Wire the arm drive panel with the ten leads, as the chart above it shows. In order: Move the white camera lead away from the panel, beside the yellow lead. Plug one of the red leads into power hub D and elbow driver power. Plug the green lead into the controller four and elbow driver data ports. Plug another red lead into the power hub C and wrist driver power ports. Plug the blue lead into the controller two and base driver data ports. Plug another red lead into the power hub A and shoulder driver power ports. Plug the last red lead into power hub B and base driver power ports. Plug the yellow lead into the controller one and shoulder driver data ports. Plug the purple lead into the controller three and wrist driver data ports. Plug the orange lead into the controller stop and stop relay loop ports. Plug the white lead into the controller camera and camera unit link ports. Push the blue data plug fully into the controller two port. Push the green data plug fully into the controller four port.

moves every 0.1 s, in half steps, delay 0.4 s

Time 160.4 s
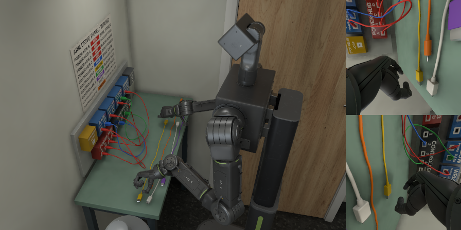C537 R490769606491568572401500487013t514522590i514557592m505537563r492534556l482533550e590727589 L466769471458568440582500442012t514478590i514443591m505463562r492466555l482467550e552739428

Re504556388
Re496550380
R503498500503500500500e486544376
R506500500e483532395
Re487520431
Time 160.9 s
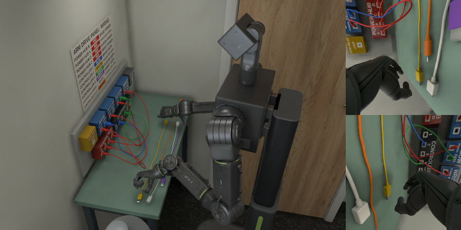C537 R489769606490569572401500487013t514522590i514557592m505537563r492534556l482533550e590732582 L466769471458568440582500442012t514478590i514443591m505463562r492466555l482467550e552739428

hold
hold
hold
hold
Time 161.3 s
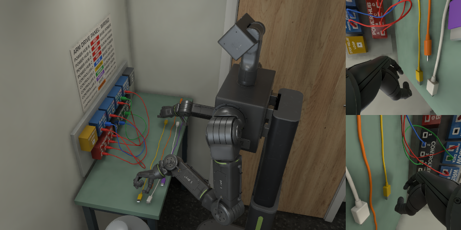C537 R490769606490569572401500486013t514522590i514557592m505537563r492534556l482533550e589740561 L466769471458568440582500442012t514478590i514443591m505463562r492466555l482467550e552739428

R500508500 L500510500t500502500i500498500
R499520499 L499520501
R496532499e499498504 L499534501
R496540499e499496513 L497540503
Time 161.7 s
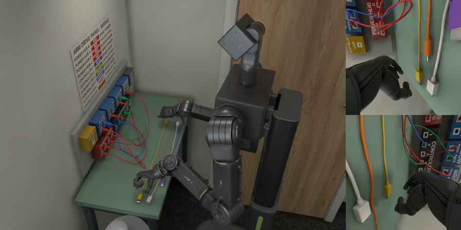C537 R490769606490568573401500487013t514522590i514557592m505537563r492534556l482533550e588740560 L466769471458568440582500442012t514478590i514443591m505463562r492466555l482467550e552739428

R499540499e499498513 L499540501
R500536497e499500504 L500536500
R501528499 L501528499
R501518499 L501520499
